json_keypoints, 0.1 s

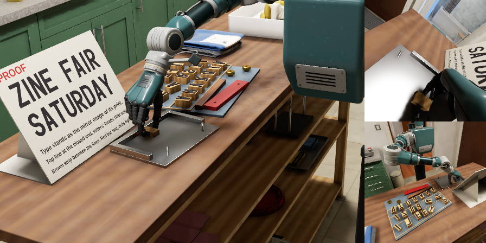R 466 87 24, 2 0 -100, 9 100 0, 19, tips 15 23 124, 15 71 125, 7 44 74, -10 40 66, -21 39 60. Base. Camera -291 1236 664, 45 -79 -41, -88 -48 -5
{"arm": {"points": [464.0, 86.9, 144.1, 464.1, 67.0, 24.1, 467.8, 106.2, 24.1], "thumb": [15.0, 23.1, 124.2], "index": [15.0, 71.1, 125.0], "middle": [6.6, 43.8, 74.0], "ring": [-9.6, 40.0, 66.3], "little": [-21.2, 38.7, 59.7]}, "base": [0.0, 0.0, 0.000]}

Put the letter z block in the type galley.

{"arm": {"points": [465.2, 87.2, 144.8, 464.4, 66.9, 24.9, 468.1, 105.8, 24.7], "thumb": [14.8, 22.9, 124.2], "index": [15.0, 70.3, 125.0], "middle": [6.6, 43.9, 74.2], "ring": [-9.6, 39.9, 66.3], "little": [-21.0, 38.7, 59.8]}}
